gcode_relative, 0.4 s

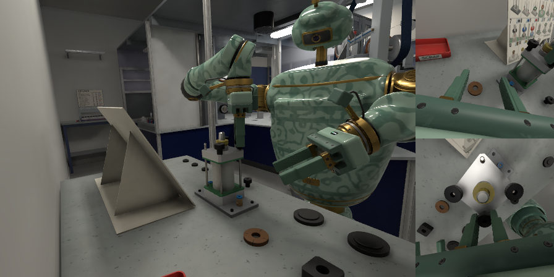R 472 -47 1014, 1 0 -100, -67 -75 -1, 22. L 532 111 985, 60 -67 -44, -74 -67 0, 57. Base. Camera 893 317 1125, -64 -74 -18, -75 66 -5

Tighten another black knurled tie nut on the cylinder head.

T1 G91 G1 X0.0 Y0.0 Z0.0 A0.2 B0.7 C-49.5 S0.1
